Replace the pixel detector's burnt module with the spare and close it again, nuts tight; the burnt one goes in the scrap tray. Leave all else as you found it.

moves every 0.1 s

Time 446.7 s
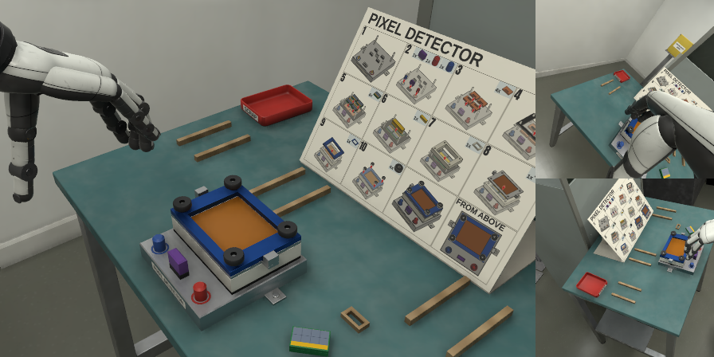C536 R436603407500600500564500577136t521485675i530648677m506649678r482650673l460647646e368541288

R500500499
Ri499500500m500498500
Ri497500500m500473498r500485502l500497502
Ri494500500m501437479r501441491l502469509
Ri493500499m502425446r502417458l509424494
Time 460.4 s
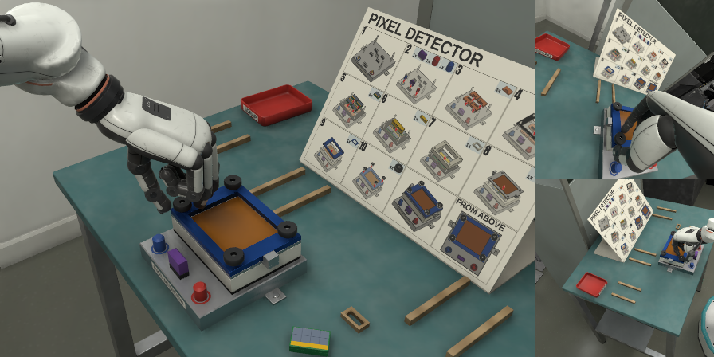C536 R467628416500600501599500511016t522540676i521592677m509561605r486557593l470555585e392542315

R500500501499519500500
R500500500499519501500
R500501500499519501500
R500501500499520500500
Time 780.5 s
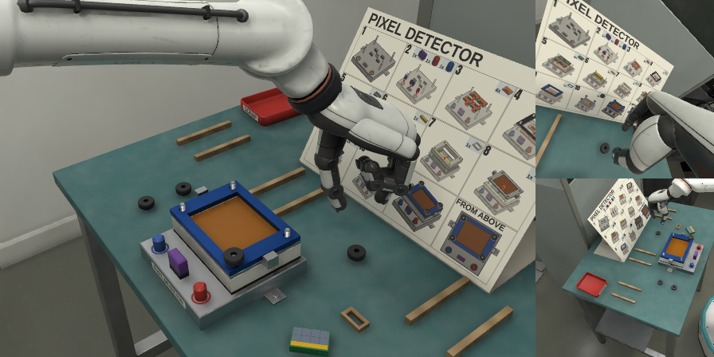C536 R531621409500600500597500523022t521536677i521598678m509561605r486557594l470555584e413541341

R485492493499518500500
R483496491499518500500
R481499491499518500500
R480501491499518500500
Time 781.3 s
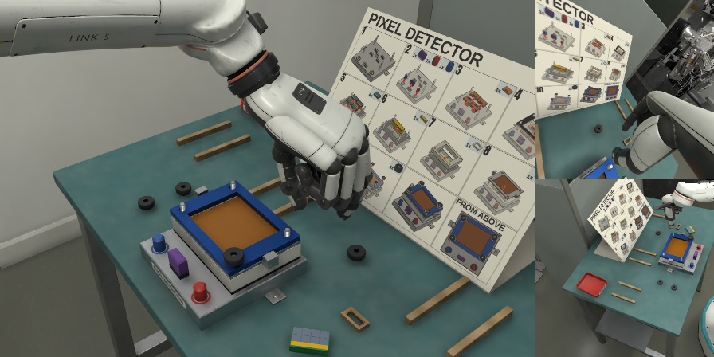C536 R517618402501600501595499467022t521536677i521598678m509561605r486557594l470555584e407540338

R481500492499519501500
R481500491499518502500
R481500491499518502500
R482500492499518501500
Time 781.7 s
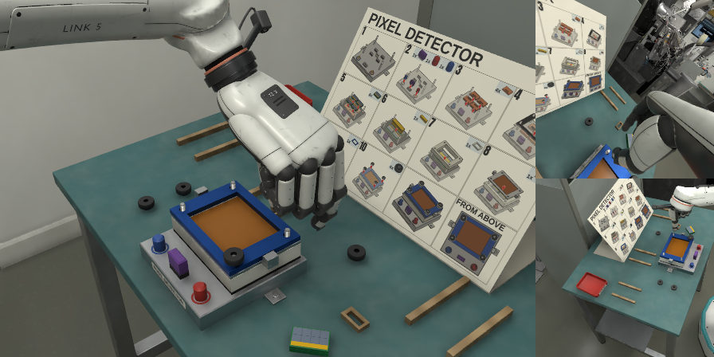C536 R508618398501600501579500439022t521536677i521598678m509561605r486557594l470555584e407540339

R482501492499518501500
R482501492499517502500
R483501492499517502500
R483501492499517502500
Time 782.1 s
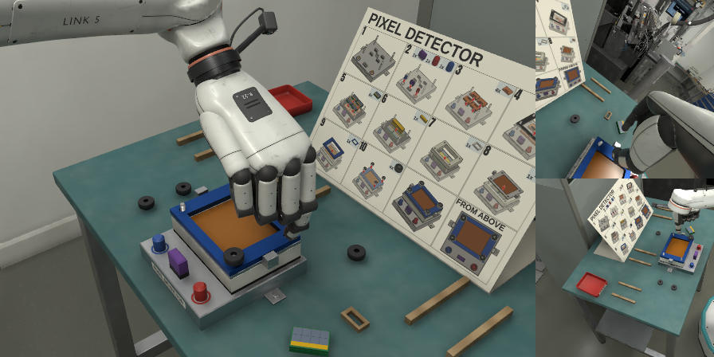C536 R501618394501600501560500420022t521536677i521598678m509561605r486557594l470555584e407540340

R484501493499516501500
R484501494500515501500
R484501494500515501500
R486501494499514502500
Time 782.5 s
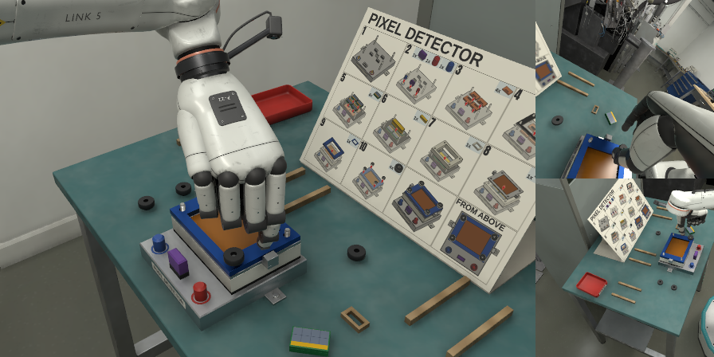C536 R495618392501600501542500409022t521536677i521598678m509561605r486557594l470555584e408541341

R487502494499512502500
R488505494500509501500
R489507495500504501500
R492508497
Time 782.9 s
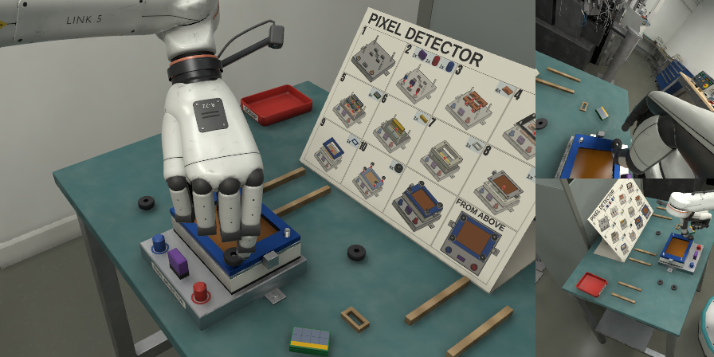C536 R489620389501600500527500404022t521536677i521598678m509561605r486557594l470555584e408541341

R496509498
R499510498
R500509499
R500507499
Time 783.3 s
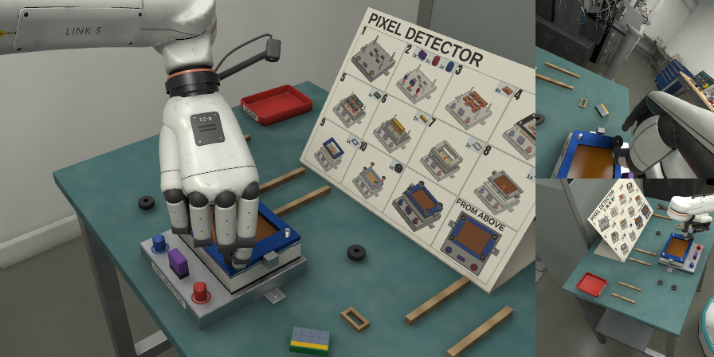C536 R488624388500600500527500404022t521536677i521598678m509561605r486557594l470555584e408541341

R500505499
hold
R499500499
hold
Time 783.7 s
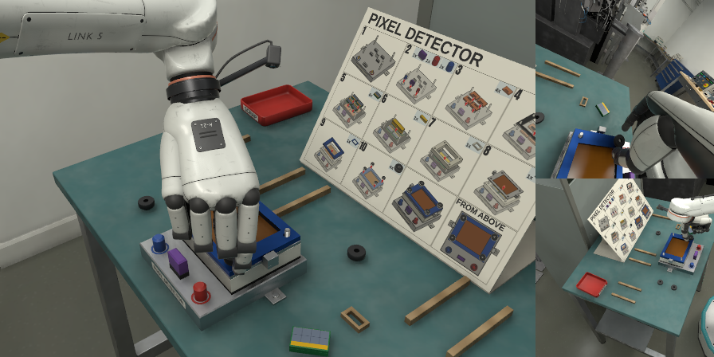C536 R488626388500600500527500404022t521536677i521598678m509561605r486557594l470555584e408541342

hold
hold
R501500500
R501501500
R501502500
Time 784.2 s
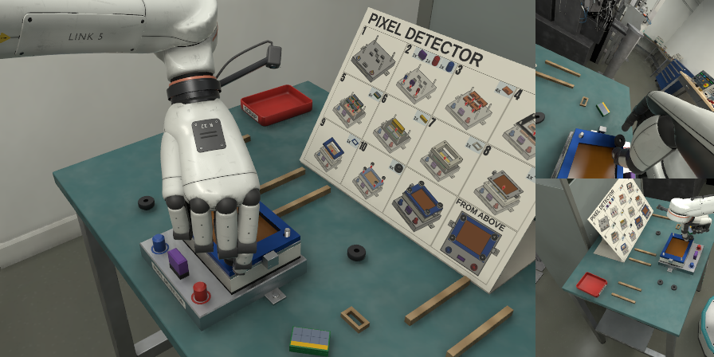C536 R488626388500600500527500404022t521536677i521598678m509561605r486557594l470555584e408541342

R500502499
R500502499
R500502499
R500502499
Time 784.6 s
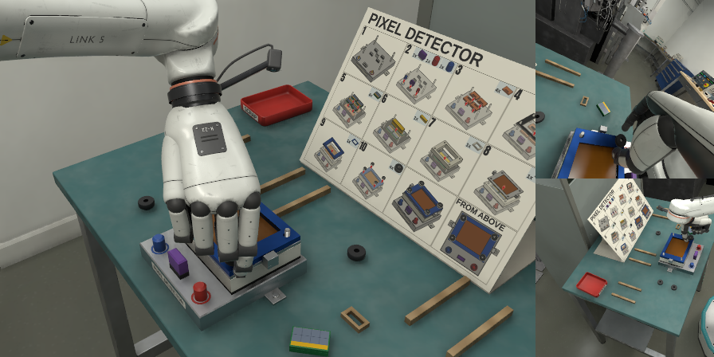C536 R488627388500600500527500404022t521536677i521598678m509561605r486557594l470555584e409541342

R499501499
R499501500
hold
R500500499
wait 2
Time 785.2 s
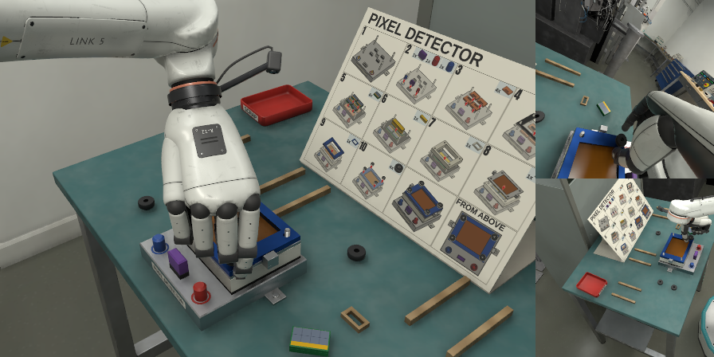C536 R488628388500600500527500404022t521536677i521598678m509561605r486557594l470555584e409541342

hold
Rt500505500i500494500
hold
Rt500505500i500494500
Rt500505500i500494500
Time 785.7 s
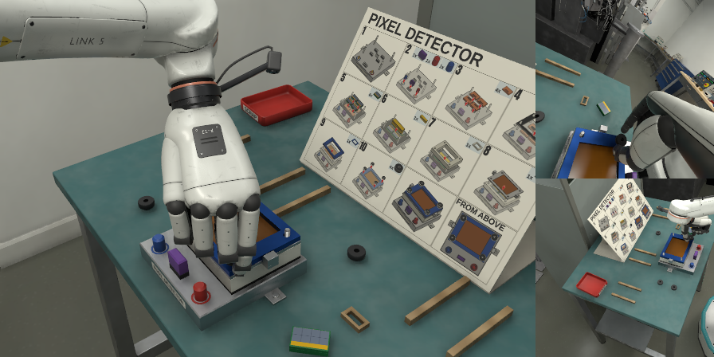C536 R488628388500600500527500404014t521541677i522591678m509561605r486557594l470555584e409541342

Rt500504500i500494500
Rt500504500i501494500
Rt500499500
Rt500507498i501493498m500500499r500500499l500500499
Rt501514496i502487496m500500496r500500496l501500496
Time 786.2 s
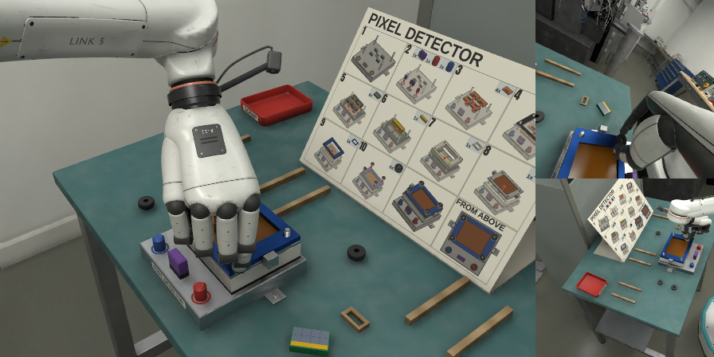C536 R488628388500600500527500404009t521543677i522586679m509562605r486557593l470555584e409541342

Rt502519495i503483494m500499495
Rm500500495r500500496l501501496
Rt501519495i502482494m500500495r500500496l501501496
Rm500500496r500500496
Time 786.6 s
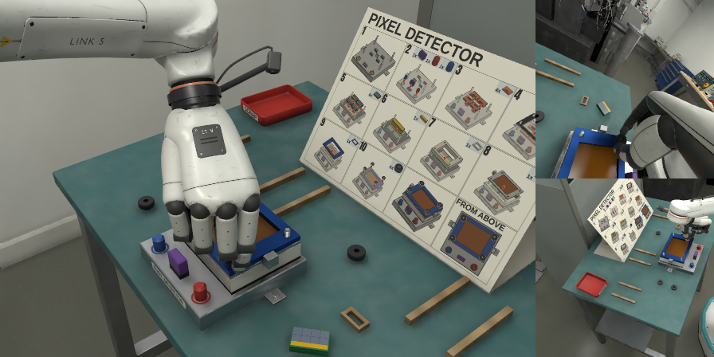C536 R488628388500600500527500404008t522544677i522586678m509562599r486557588l471556579e409541342

Rm500500496r500501496l500501497
Rm500500496r500501496l500501497
R500499499500497500500m500500496r500501496l500501497
R500499499500491500500m500500496r499501496l500501497
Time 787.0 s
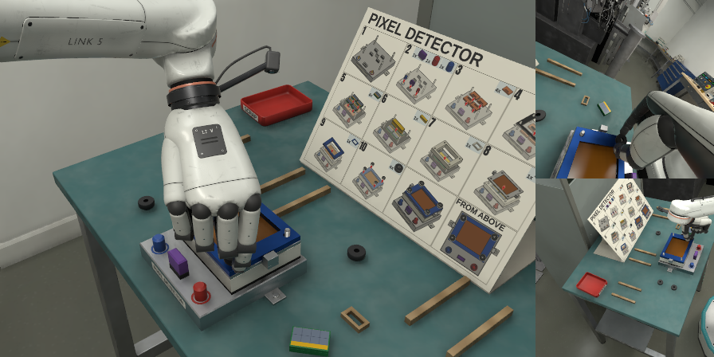C536 R488628388500600500531500405008t521544677i522586678m509562593r486558582l470558574e408541342

R500499499500486500500
R499499499500484500500t502518494m500501497r499502498l499501499
R499499499500485500500
R499499499500485499500t502518495m500502498r500502499
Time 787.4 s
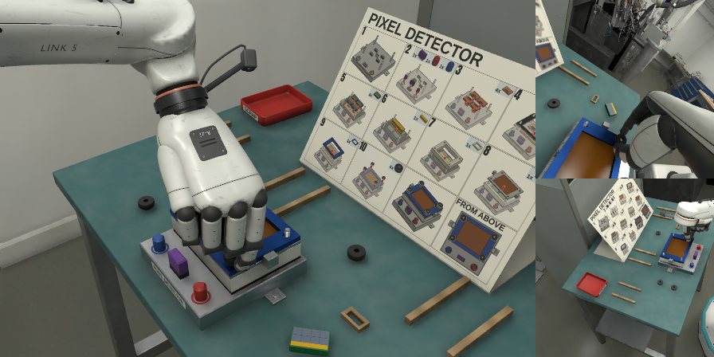C536 R488628388499600500552500414009t522544676i522586678m510563589r486560580l469559573e404540337

R500499499500485499500
R500499499500486500500
R500500499500483500500
R500500499501477500500
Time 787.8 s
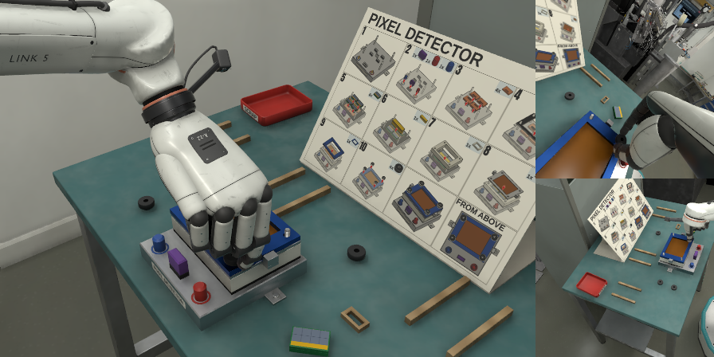C536 R488628389499600499569500427009t523544677i522585678m510564589r486560580l469559573e399540331

R500499499501474500500
R500499499500473499500
R499500499500472499500
R499500498501472500500
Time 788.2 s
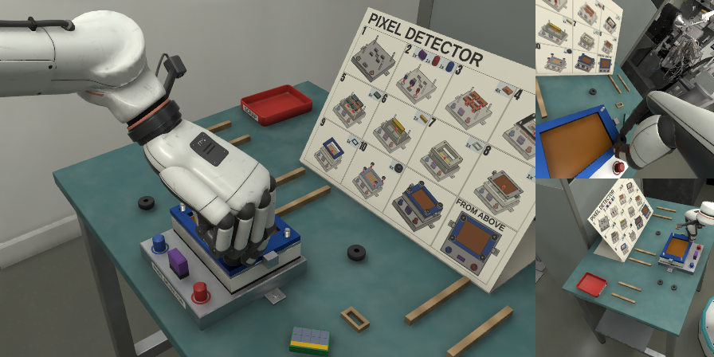C536 R488628389499600499594500466009t523544677i522586678m510564589r486560580l469559573e390541320

R500499498501473500500
R500499498501473499500t499518495
R499499499501472499500
R499499499501473500500
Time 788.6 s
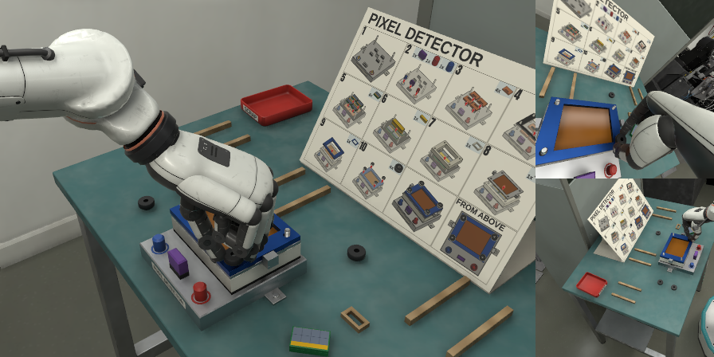C536 R487628389499600499600501508009t523545677i522586678m510564589r486560580l469559573e381544314

R500500498501474500500
R500500498501476500500
R500500498501477500500
R501500498501478500500
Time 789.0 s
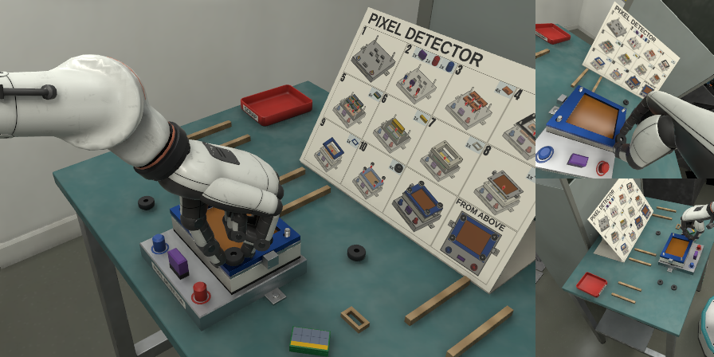C536 R487627389499600498590501544009t523545677i522586678m510564589r486560580l469559573e375545315

R501500498501479500500
R501500498501479500500
R501500498501478500500
R501500498501478500500
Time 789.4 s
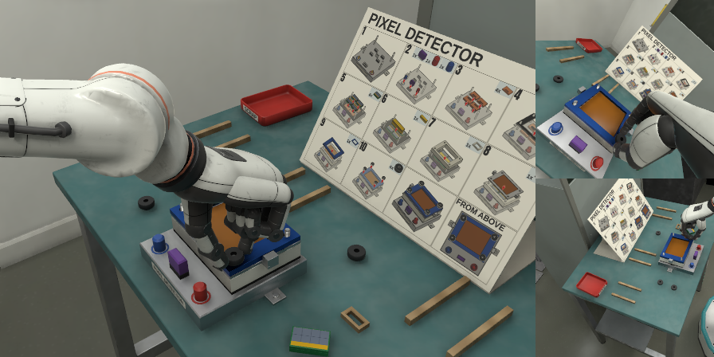C536 R487627389500600499571501571009t523545677i522586678m510564589r486560580l469559573e374544320

R501500498501477500500
R501500497500475501500
R501500497500474501500t498517495
R502501497500473501500
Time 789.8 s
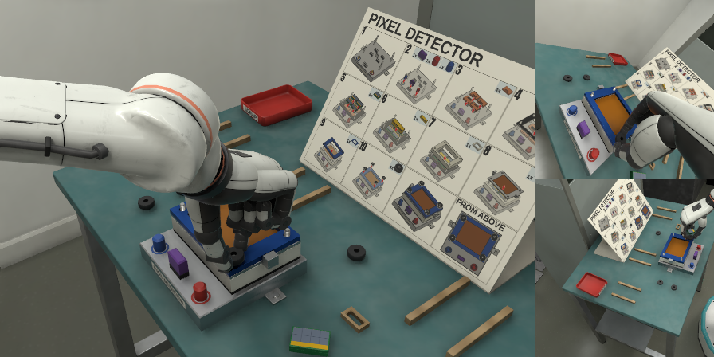C536 R487627389501600499539501592008t523546676i522587678m510564589r486560580l469559573e381542326

R502501497500472501500
R502501498500473501500
R502501498500472501500
R502500497500472502500
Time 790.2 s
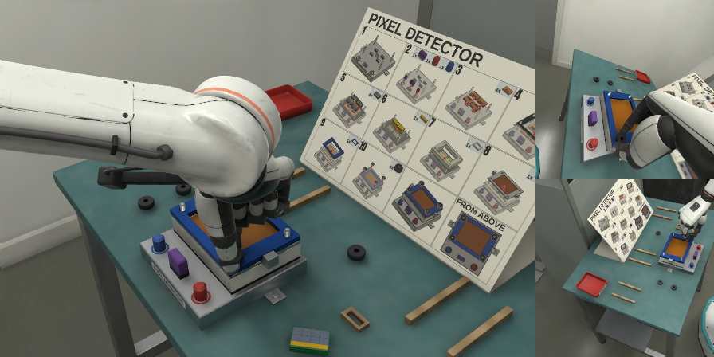C536 R487627389502600499498501600008t523546676i522587678m510564589r486560580l469559573e393540330

R502501497499472502500
R502501498499473501500
R502501498499477501500
R502501498499483501500
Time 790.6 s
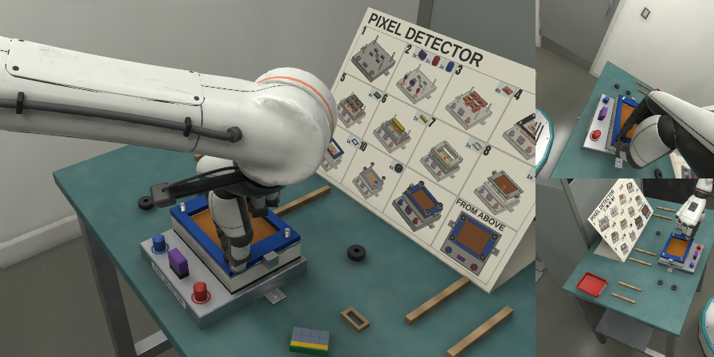C536 R487627388502600500465501593008t522546676i522587679m510564589r486560580l469559573e406540334

R502501498499491501500
hold
R502501498500499501500
Rt498515495i504480493
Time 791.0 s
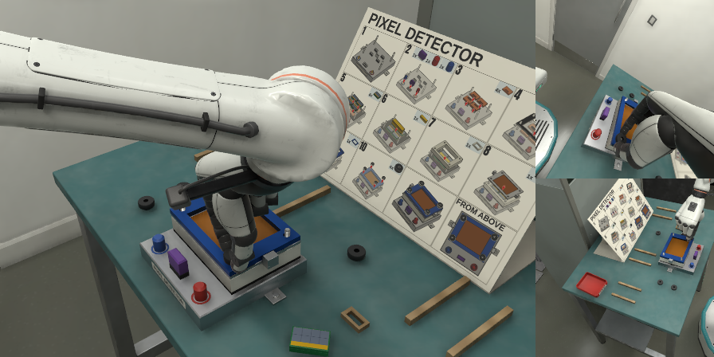C536 R487627388501600500457501590008t522546676i522587679m510564589r486560580l469559573e409540335

hold
R500500500500500500500
hold
hold
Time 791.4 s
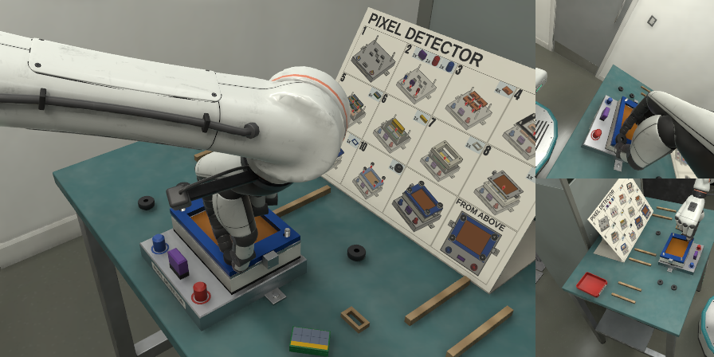C536 R486627389500600500456500590008t520545676i523586678m510564589r486560580l469559573e409540335

hold
R500500500t502516496i502481494
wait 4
Rt501510498i501490497
Rt500501500i500499500
Rt500499500i500501500
Rt500499500i500501500
Rt500498500i500502500
Rt500498500i500502500
Rt500492500i499509500m500500503r500498503l500499502
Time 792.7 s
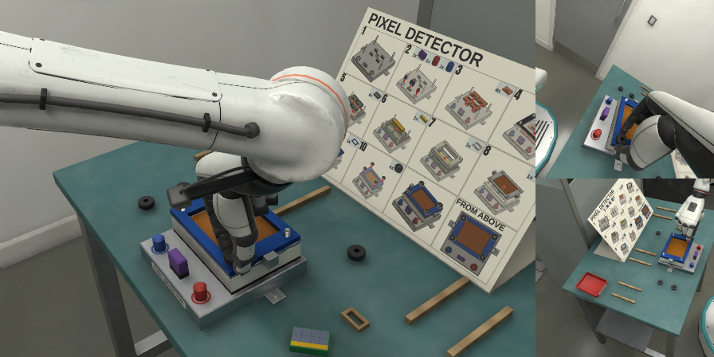C536 R487628389500600500456500590013t520542677i523589678m510564589r486560580l469559573e409540335

Rt501494500i499507500m499498510r500497509l500499505
Rm499499507r500499507l501498504
Rt501500500m500497507r500499504l502498507
Rm500498506r500500503
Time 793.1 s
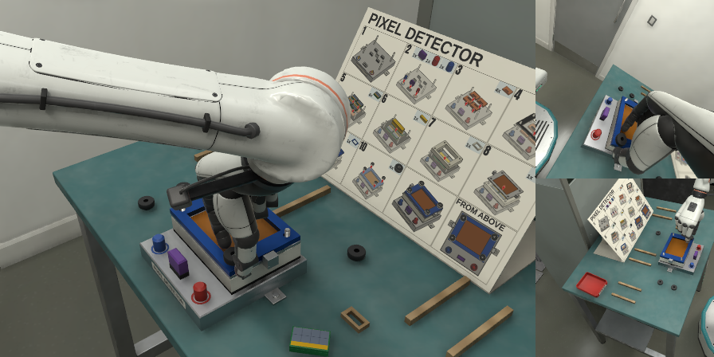C536 R487628389500600500456500590022t521536677i522597679m509562597r486558588l469556579e409540335

Rl500501504
R500499499500505500500m500500503r500500503l500500503
R502499499499515500500m500501503r500500503
R502499498499525500500r500500503
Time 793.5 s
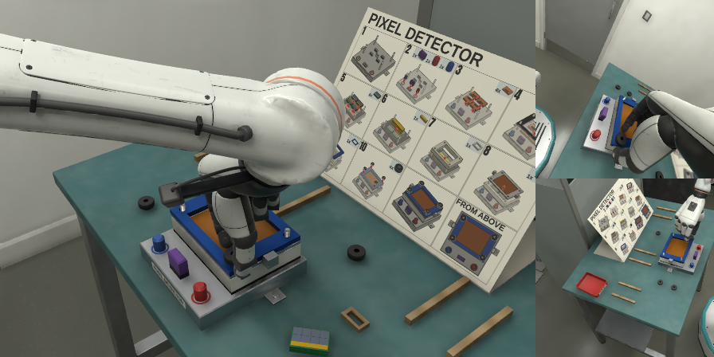C536 R487628388500600499466501594021t521536677i522597679m509560603r486558592l470556584e407540334

R501500499500535499500
R499499499501541498500m500501502
R499499500501539498500r500499501
R499499500500535498500
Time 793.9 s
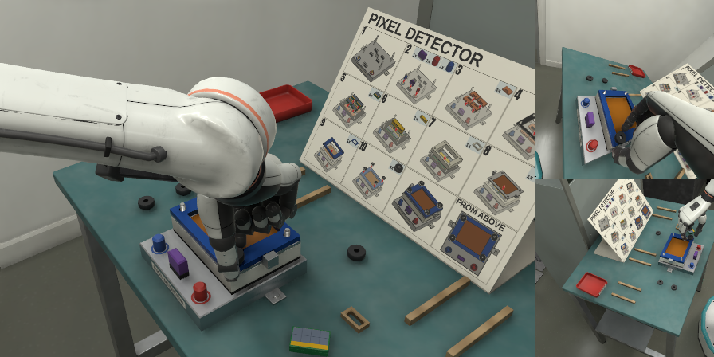C536 R488628388499600499521502598021t521536677i522597679m509561605r486557594l470556584e390540329

R499499500500532498500
R499499500500527498500
R499499500500524498500
R499500500500522498500
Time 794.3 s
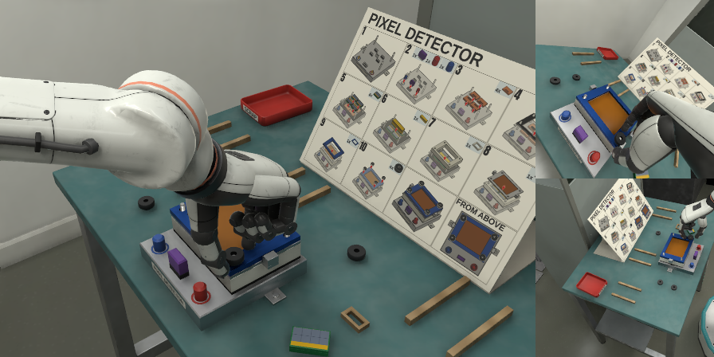C536 R488628388499600499560502580021t521536677i522597678m509562606r486557594l470556584e378543324

R499500500500522499500
R500500500500522499500
R500500500499521499500i499500499
R500499500499520499500
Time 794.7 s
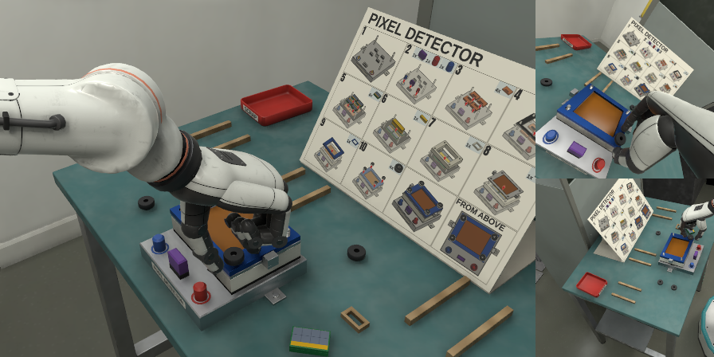C536 R487628389499600500584501555021t521536677i522596678m509562606r486557594l470556584e374545318

R500499500499521499500
R500500500499522499500
R500500501499523499500
R501500501499524499500
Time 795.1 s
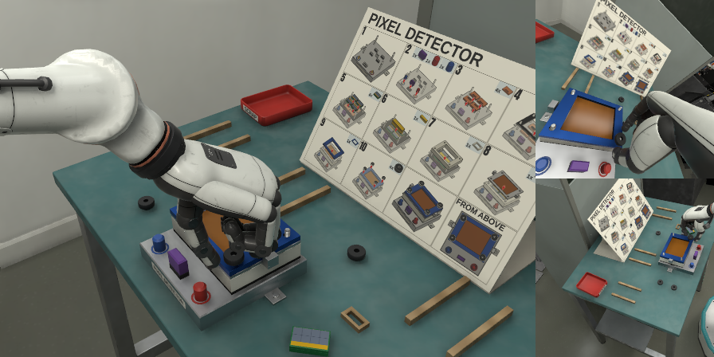C536 R487628389499600500597501524021t521536677i521596678m509562606r486557594l470556584e376545314

R501500500499525500500
R500501500499529500500
R500500500499535500500
R500500500498540500500
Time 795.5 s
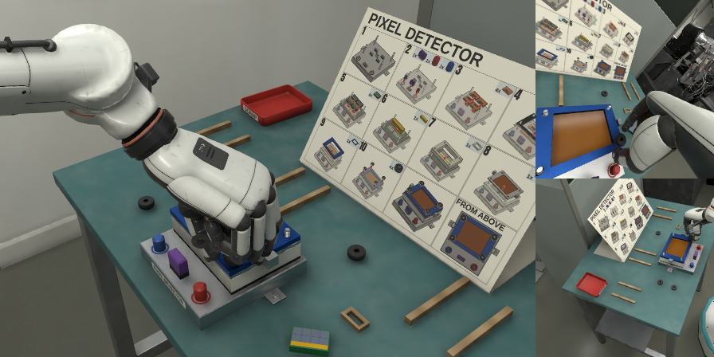C536 R488627388500600501598500478021t521536677i521596678m509562606r486557594l470556584e385543316

R500501501498544501500
R500502501499547501500
R500501500499549501500
R500501500498544502500
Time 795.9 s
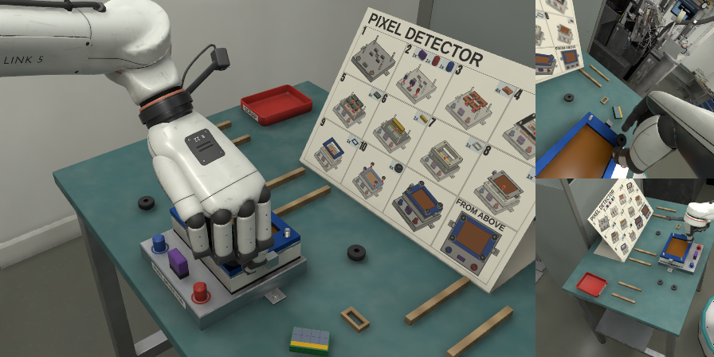C536 R488627388501600502560500420021t521536677i521596678m509562606r486557594l470556584e400540332

R500502500498535502500
R500502499499523501500
R500501499499511501500
hold
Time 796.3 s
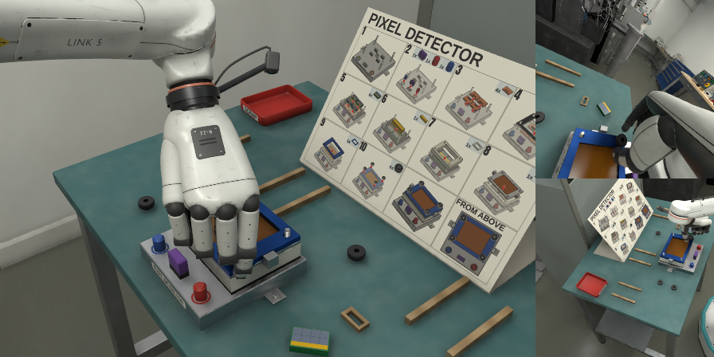C536 R488628388501600500527500404021t521536677i521596678m509562606r486557594l470556584e408541342

R499500500500500501500
Rt500505500i500497501
Rt500506500
Rt500506500i500495500
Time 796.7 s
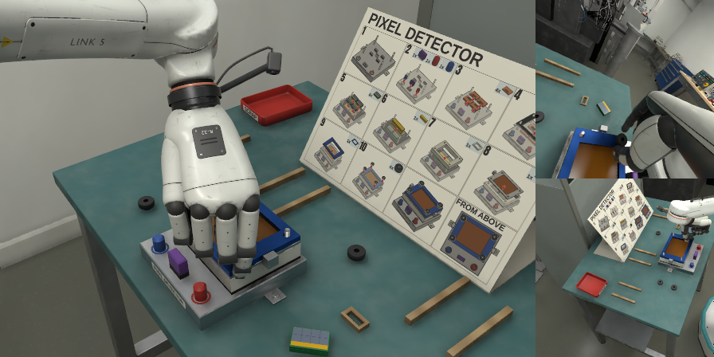C536 R488628388500600500527500404016t521540677i521595679m509562606r486557594l470556584e409541342

Rt500505500i500493500
Rt500499500i500494500
Rt500499500i501494500
Ri501493500
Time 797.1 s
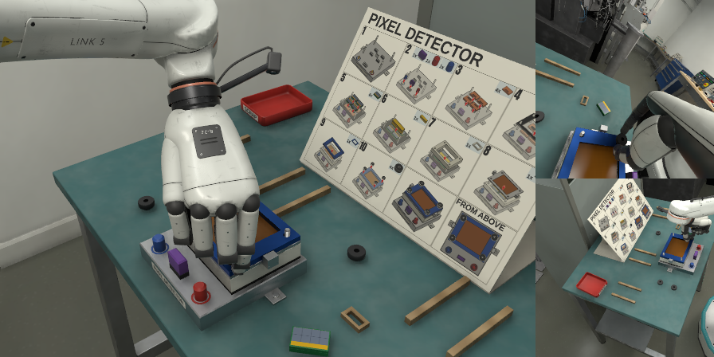C536 R488628388500600500527500404012t521541677i522588679m509562606r486557594l470556584e409541342

Rt501505499i501496499m500500499r500500499
Rt501509498i501493497m500500496r500501497l501500498
Rt501512497i501491496m500499495r500500496l501501496
R500499499500497500500t501510497m500500495r500500496
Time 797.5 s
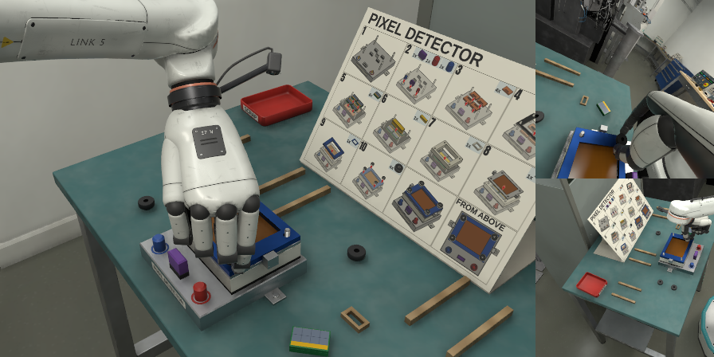C536 R488628388500600500527500404010t521543677i522586678m509562602r486557591l470556582e409541342

R500499499500491500500t501507499i501493499m500500495r500500496l501501496
R500499499500484500500t501506499i501495499m500500495r500500496l500500497
R500499499500477500500t500506499m500500496r500501496l500500497
R500500499500471500500t499507498i501494498m500500496r500501497l500501497
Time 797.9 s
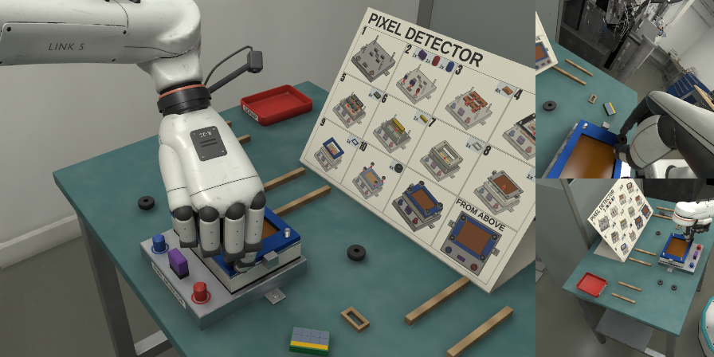C536 R488628388500600500544500410010t522543677i522586678m509562597r486557587l470557578e404540337

R500500499500470500500t499508498i501493498m500501496r500501497
R500500499501469500500t499509498i501492498m500501496r499501497l500501497
R500500499501469499500t499510498i501491498m500501497r499501497
R500500498500469499500t498510498i501490497m500501497r500501497l500501498
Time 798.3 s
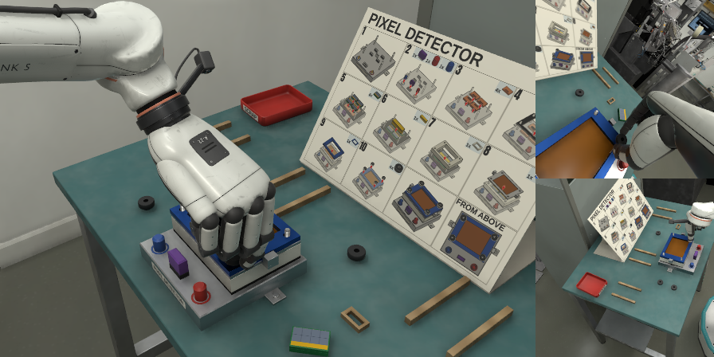C536 R488628389499600500583501444010t523543677i522586678m510563591r486558582l469558574e394540325

R500500498500469499500r500502498
R499500498501470499500t498511497
R500500498501469499500r499502499l500500499
R500499498501470499500
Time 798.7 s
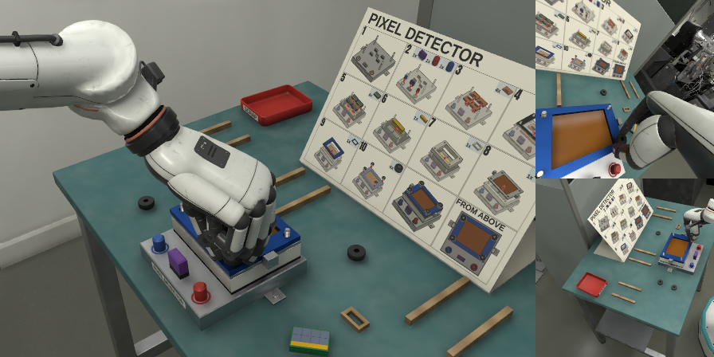C536 R488628389499600499599501489010t523543677i522586678m510564589r486560580l469559573e384543315

R499499498501471500500
R499499499501472500500
R500499501501475499500t498509498i502489497
R499500503501477499500i502488497
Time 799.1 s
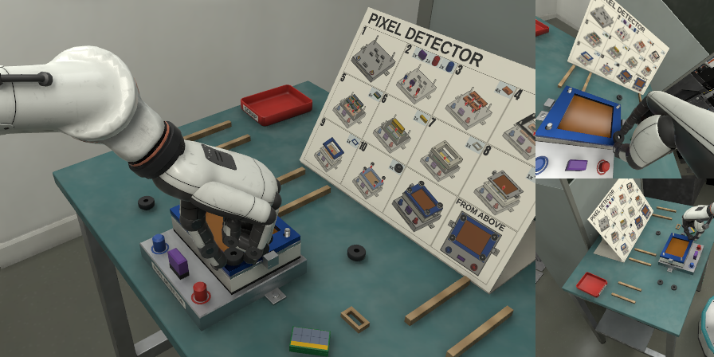C536 R488628387500600498596501530008t523546676i522588679m510564589r485561580l469559572e375545314

R498500505502477500500
R500500502500504500500t500508498i502487497
hold
Rt501507498
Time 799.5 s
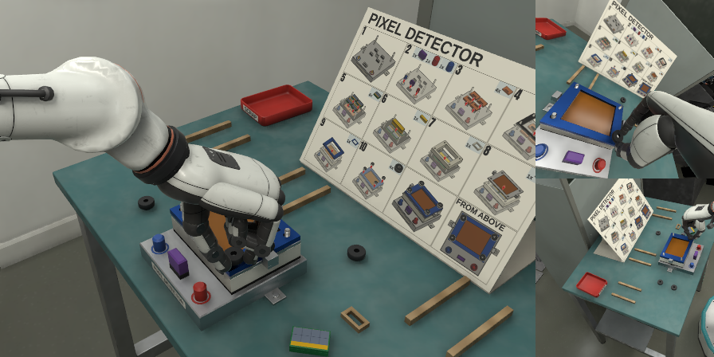C536 R488628386501600497594501535005t520548676i522585679m510564589r485561580l469559572e374545314

Rt503508498
hold
Rt504508498
R500500500500500500500
hold
